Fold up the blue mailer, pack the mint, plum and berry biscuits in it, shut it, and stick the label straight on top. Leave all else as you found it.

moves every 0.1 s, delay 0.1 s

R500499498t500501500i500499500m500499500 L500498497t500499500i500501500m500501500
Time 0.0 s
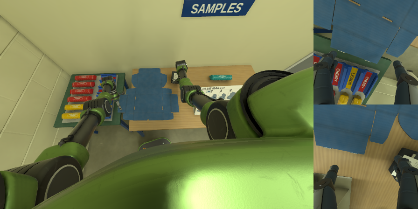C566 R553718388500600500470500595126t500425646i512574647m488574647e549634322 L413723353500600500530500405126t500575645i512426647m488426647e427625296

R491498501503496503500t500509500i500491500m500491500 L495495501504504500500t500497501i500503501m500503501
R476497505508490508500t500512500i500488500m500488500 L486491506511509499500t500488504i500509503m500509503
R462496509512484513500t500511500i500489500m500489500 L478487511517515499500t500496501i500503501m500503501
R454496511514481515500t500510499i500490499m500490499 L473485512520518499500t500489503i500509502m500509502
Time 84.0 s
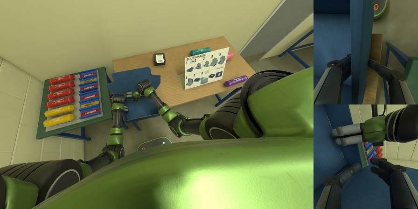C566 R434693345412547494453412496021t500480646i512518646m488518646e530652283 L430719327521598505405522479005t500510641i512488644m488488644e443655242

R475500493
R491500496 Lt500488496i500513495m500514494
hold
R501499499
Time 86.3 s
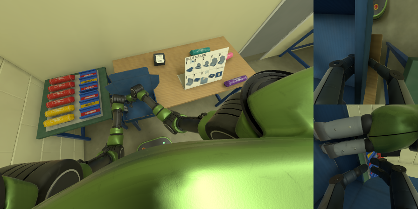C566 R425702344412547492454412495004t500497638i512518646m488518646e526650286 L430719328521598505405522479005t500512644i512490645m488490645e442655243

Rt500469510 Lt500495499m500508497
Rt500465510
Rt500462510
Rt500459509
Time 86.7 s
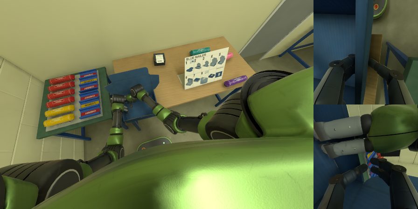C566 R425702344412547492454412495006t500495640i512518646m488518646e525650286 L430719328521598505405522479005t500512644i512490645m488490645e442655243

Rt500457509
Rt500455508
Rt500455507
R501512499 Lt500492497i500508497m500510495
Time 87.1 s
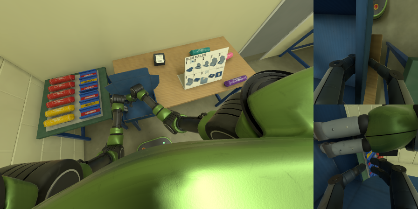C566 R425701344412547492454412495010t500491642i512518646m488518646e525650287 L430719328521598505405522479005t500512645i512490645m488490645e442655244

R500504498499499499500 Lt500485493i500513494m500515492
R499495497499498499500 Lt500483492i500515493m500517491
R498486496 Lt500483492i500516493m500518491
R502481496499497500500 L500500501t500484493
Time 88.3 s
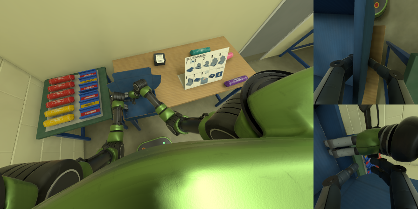C566 R432691344412547489453412494022t500479646i512518646m488518646e530652284 L430719331521598505405522478004t500511644i512490645m488490645e443655246

hold
R521497505t500501500
R540493511 L500500501500499499500
R553490515 L499499508500498499500
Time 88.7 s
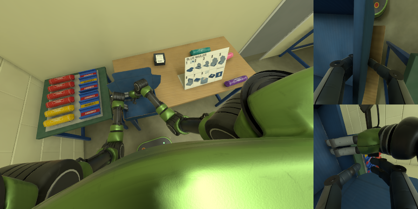C566 R438690345412547489453412494021t500480646i512518646m488518646e533652283 L430719331521598505405522478004t500511644i512490645m488490645e443655246

R553487515 L498499515501496500500
R551486514 L498499522501496500500
R550486514 L497499524500495500500
R550486514 L497499524500495500500
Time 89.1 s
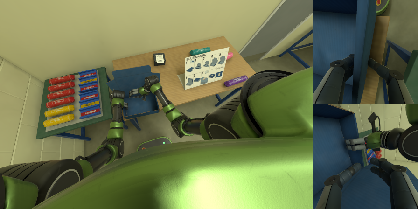C566 R456686351412547489453412494021t500480646i512518646m488518646e538654281 L429719338521598506406522474004t500511644i512491645m488490645e442653253

R547486513 L497499522500495500500
R534490508 L499499515
Lm500519490
hold
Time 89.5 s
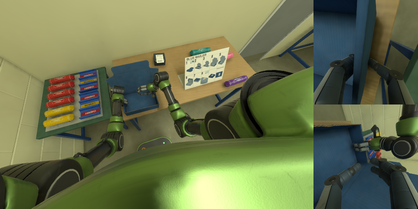C566 R468682354412547489454412494021t500480646i512518646m488518646e541654280 L428719344521598506407522470004t500511644i512491645m488490645e441651259

R500499499
hold
hold
L500499500
Lt500486494i500514493m500518490
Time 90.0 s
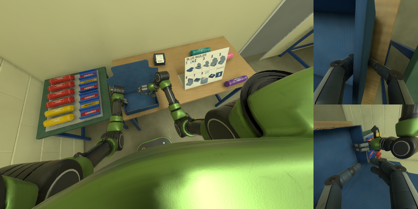C566 R468682354412547489453412494021t500480646i512518646m488518646e542654280 L428719344521598507407522470004t500511644i512491645m488490645e441651260

Lt500487495i500513494m500517491
Lt500493498i500507497m500509496
L500500498t500499500i500501500m500500501
Lt500501500i500499500m500498500
L501500498t500502500i500498500
Lt500500499i500500499m500501499
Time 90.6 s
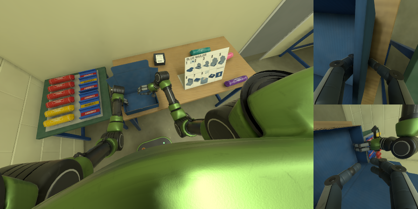C566 R468682354412547489453412494021t500480646i512518646m488518646e542654280 L428719344521598507407522470008t500513645i512489646m488488646e441651260

Lt500501499i500499499m500499499
Lt500506500i500493500m500493500
L501500499501500499500t500509501i500491501m500491501
Lt500510501i500490501m500490501
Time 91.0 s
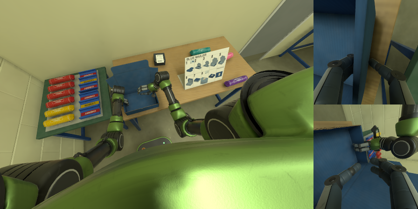C566 R468682354412547489453412494021t500480646i512518646m488518646e541654280 L429719344522597507407523470021t500520645i512482646m488482646e441651259

Lt500506501m500494501
L500491498m500496500
L500476498
L500461498t500501500i500498500m500498500
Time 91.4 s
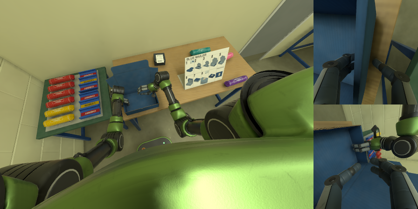C566 R468682354412547489453412494021t500480646i512518646m488518646e542654280 L429717343522597508407523470030t500524645i512477646m488477646e441651258

L500454499t500501500
L500452499t500502500i500498500m500498500
L500451499
L500460499m500499500
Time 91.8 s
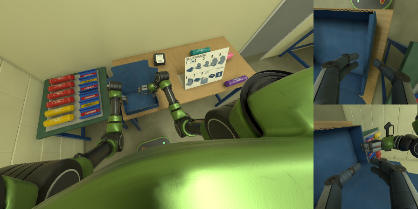C566 R468682354412547489453412494021t500480646i512518646m488518646e541654280 L428701344522597508407523470033t500526645i512475646m488475646e441651259

L500475499
hold
hold
hold
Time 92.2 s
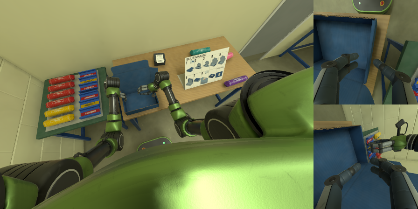C566 R468682354412547489453412494021t500480646i512518646m488518646e542654280 L428694343522597508407523470034t500526645i512475646m488475646e441651259

hold
R503485501509493500500t500498500i500502500m500502500 L514491486504509499500t500502500i500498500m500498500
R506470503517487500500t500496500i500504500m500504500 L528483473509518499500t500504500i500496500m500496500
R508458506523482500500t500495500i500505500m500505500 L540479461512525499500
R507454506523480499500 L543481458512527498500t500504500i500496500m500496500
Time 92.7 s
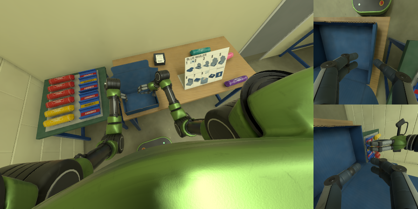C566 R470677355414548486455413480025t500478646i512521646m488520646e542654280 L434691338524597510405525483039t500529645i512473646m488473647e443654248

R504452508523480497500t500495500i500505500m500505500 L544488460510527498500t500503500i500496500m500496500
R501452510522480495500 L543495464507526498500t500504500i500496500m500496500
R498452512521481494500t500495500i500505500m500506500 L541503468505524499500t500504500i500496500m500496500
R496452513520481493500m500504500 L540508471503522499500t500504500i500496500m500496500
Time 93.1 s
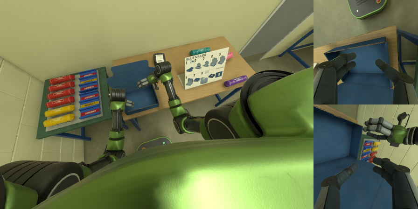C566 R471659359421557480461427444037t500472646i512526646m488526646e538652289 L451688325529595512406527520048t500533645i512468646m488468647e444656232

R495451514519481492500t500495500i500506500m500506500 L539514473501520500500t500504500i500496500m500496500
R494452514518481491500i500504500m500504500 L539517475500519500500t500504500i500496500m500496500
R493453515517481490500t500494500i500506500m500506500 L539520477499518500500t500505500i500495500m500495500
R491456516516482490500t500497500i500504500m500503500 L540522479498518501500
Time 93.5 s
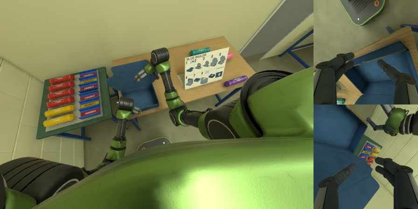C566 R469643364432570477470445422047t500467646i512531646m488532646e531646300 L464693316531595506413526541057t500538645i512464646m488464646e443656223

R490458518516482490500t500494500i500506500m500505500 L542523480497518501500t500505500i500495500m500495500
R489461519515482490500t500496500i500504500 L544522480497518502500i500496500m500496500
R489464520514482489500t500494500i500506500m500506500 L547520480498518503500t500505500i500495500m500495500
R488468520514482489500t500497500i500503500m500504500 L550517478499518504500
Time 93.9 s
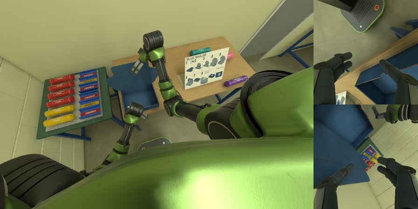C566 R466629371447582478483464408058t500462646i512537646m488536646e522637312 L479701309528596496423525558067t500543645i512459646m488459647e441656223

R487472521514482489500t500494500i500506500m500506500 L553512476500519505500t500505500i500495500m500495500
R487476521514483490500t500496500i500504500 L556507475502520506500
R487481522513483490500t500494500i500506500m500506500 L557502473503520507500t500504500i500496500m500496500
R488487523513483491500t500497500m500504500 L557497473504521508500t500503500i500496500m500496500
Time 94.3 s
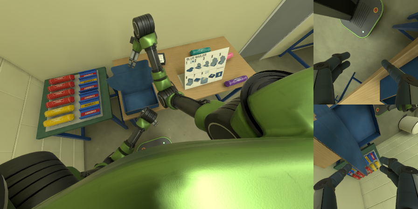C566 R462622377460590481497478402067t500457646i512542646m488541646e514628319 L495704302521598492435520573075t500547645i512455646m488455647e442656226

R488493523512484491500t500494500i500506500m500506500 L557492472505520509500t500503500i500496500m500496500
R488499523513484492500t500496500i500504500m500504500 L556488472506520509500t500503500i500496500m500496500
R488506523513485493500t500494500i500506500m500506500 L556484471507520509500t500503500
R489511522512486494500 L552482472507519509500
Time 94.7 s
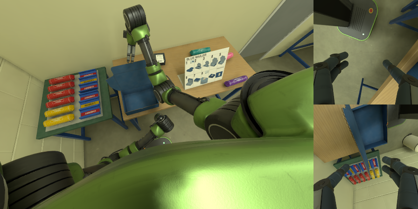C566 R458620386474596488516492402078t500452646i512547647m488547647e510623322 L514702292508600495453508588083t500550645i512450646m488450647e449656231

R493509515509491497500 L536486480505513507500
R497505508 L518492489
R499501502502499500500
L501499499500501499500
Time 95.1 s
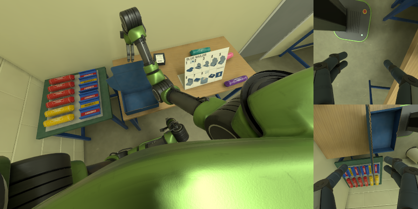C566 R456623391478597494526500403085t500448646i512550647m488550647e509623321 L525698286500600501465499594085t500552645i512450646m488450647e454656233

hold
hold
hold
hold
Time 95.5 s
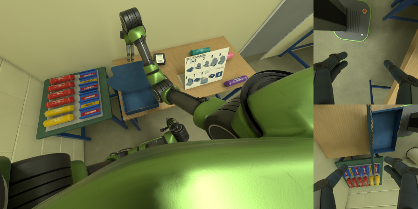C566 R456623392478597494526500403085t500448646i512550647m488550647e509623321 L525698286501600500466500594085t500552645i512450646m488450647e454656233

R500499498
R500499497
hold
hold
hold
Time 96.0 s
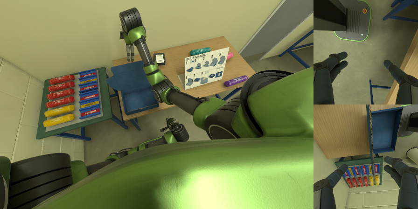C566 R456623391478597494526500403085t500448646i512551647m488550647e509623321 L525698286501600500466500594085t500552645i512450646m488450647e454656233

hold
B501497500
B502493500
B504487500
B506482500
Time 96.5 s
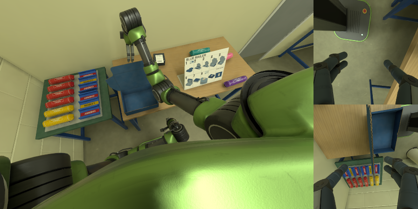C566 R456623391479598494525500403085t500448646i512551647m488550647e510623322 L526698287501600501466500594085t500552645i512450646m488450647e455656234

B508477500
R503500501 B509472500
B510466500
B512462501
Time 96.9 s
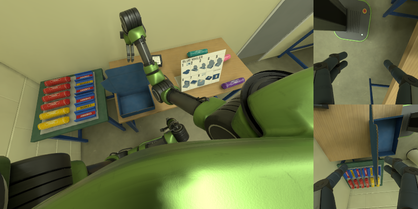C566 R456623391479598494525500403085t500448646i512551647m488550647e510623322 L526698287501600500466500594085t500552645i512450646m488450647e455656233

B514458501
B515453500
B516449500
B517446500
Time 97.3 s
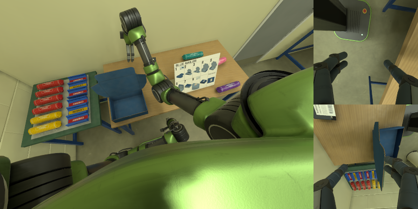C566 R456623391479598494525500403085t500448646i512551647m488550647e510623322 L526698287501600501466500594085t500552645i512450646m488450647e455656234

B518442500
B519439501
B521436501
B521434500
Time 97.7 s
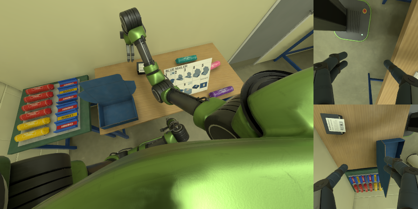C566 R456623391479598494525500403085t500448646i512551647m488550647e506623320 L525698287501600501466500594085t500552645i512450646m488450647e451656232

B522432500
B522430501
B523429501
B523428500
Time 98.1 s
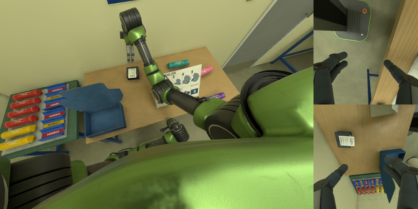C566 R456623391478597494525500403085t500448646i512551647m488550647e506623319 L525698287501600500466500594085t500552645i512450646m488450647e451656231

B523427500
B523427500
B523428501
B523429501
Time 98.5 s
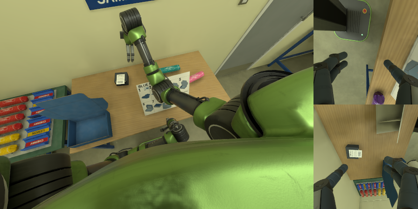C566 R456623391478597494525500403085t500448646i512551647m488550647e509623321 L525698286501600500466500594085t500552645i512450646m488450647e454656233

B522430501
B522431500
B521433500
B521435500
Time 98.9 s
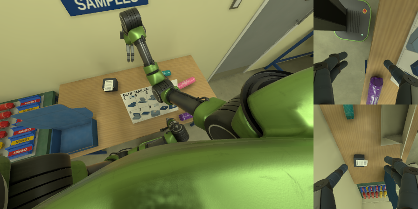C566 R456623391478597494526500403085t500448646i512551647m488550647e509623321 L525698286501600500466500594085t500552645i512450646m488450647e454656233

B520438500
B519441501
B518444501
B517448500
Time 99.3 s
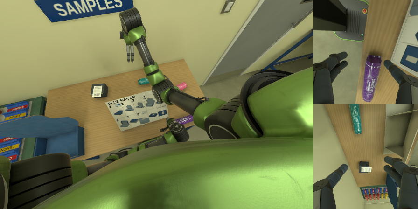C566 R456623391478597494526500403085t500448646i512551647m488550647e509623321 L525698286501600500466500594085t500552645i512450646m488450647e453656233

B515452500
B514456500
B512460500
B511465500
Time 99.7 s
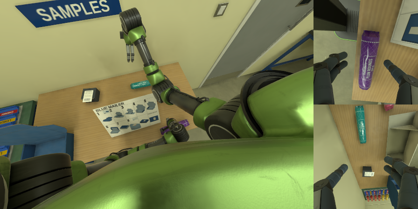C566 R456623391478597494526500403085t500448646i512551647m488550647e509623321 L525698286501600500466500594085t500552645i512450646m488450647e453656233

B510470501
B508475500
B506480500
B505485500
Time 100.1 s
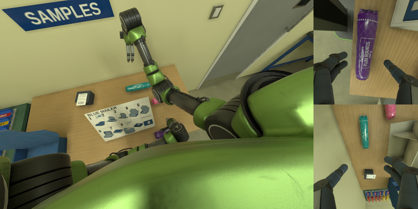C566 R455623391478597494526500403085t500448646i512551647m488550647e508623320 L525698286501600500466500594085t500552645i512450646m488450647e453656232

B503490500
hold
hold
hold
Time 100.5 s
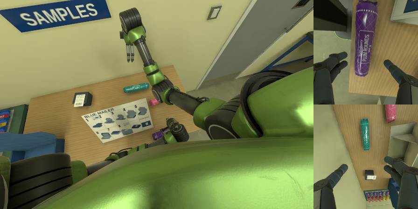C566 R455623391478597494526500403085t500448646i512551647m488550647e509623321 L525698286501600500466500594085t500552645i512450646m488450647e453656233

hold
hold
hold
hold
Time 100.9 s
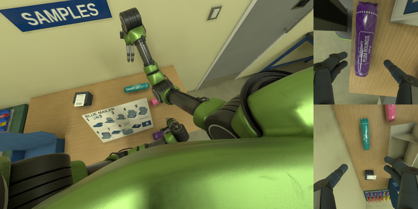C566 R456623391478597494525500403085t500448646i512551647m488550647e509623321 L525698286501600500466500594085t500552645i512450646m488450647e454656233

hold
R500499498
hold
hold
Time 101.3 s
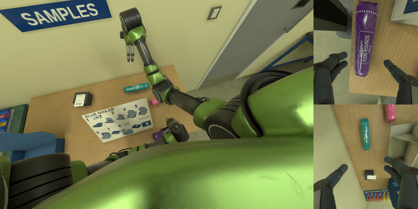C566 R456623391478597494525500403085t500448646i512551647m488550647e509623321 L525698287501600500466500594085t500552645i512450646m488450647e454656233

hold
L495510493500501500500
L491521487500502501500t500499500i500501500m500501500
L491533487t500495500i500504500m500503500
L495538492t500497500
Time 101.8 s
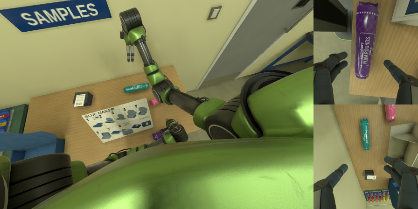C566 R456623391478597494525500403085t500448646i512551647m488550647e509623321 L523703284500600500468500595083t500551645i512450646m488450647e451656232

L498535497t500496500m500503500
L500528499t500491500i500507500m500508500
L500516499t500499500i500501500m500502500
hold
